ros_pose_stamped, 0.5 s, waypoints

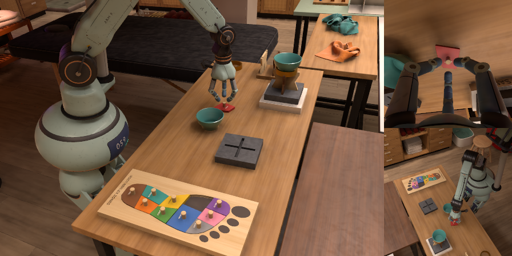R 400 260 906, 0 0 -100, 77 64 0, 28, tips 0 -22 147, 18 11 146, -19 11 147. Base. Camera 661 -844 1570, -28 77 -58, 95 30 -7
pose: {position: {x: 0.3999, y: 0.2602, z: 0.9055}, orientation: {x: 0.426, y: 0.905, z: 0.001, w: 0.000}}
gripper: {position: 0.0277}
thumb: {thumb_x: 0.0000, thumb_y: -0.0223, thumb_z: 0.1466}
index: {index_x: 0.0185, index_y: 0.0107, index_z: 0.1463}
middle: {middle_x: -0.0187, middle_y: 0.0114, middle_z: 0.1470}
base: {forward: 0.0000, left: 0.0000, turn_left: 0.000}

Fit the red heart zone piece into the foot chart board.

pose: {position: {x: 0.3997, y: 0.2600, z: 0.8778}, orientation: {x: 0.426, y: 0.905, z: 0.001, w: 0.001}}
gripper: {position: 0.0273}
thumb: {thumb_x: 0.0000, thumb_y: -0.0224, thumb_z: 0.1466}
index: {index_x: 0.0185, index_y: 0.0108, index_z: 0.1463}
middle: {middle_x: -0.0186, middle_y: 0.0114, middle_z: 0.1471}
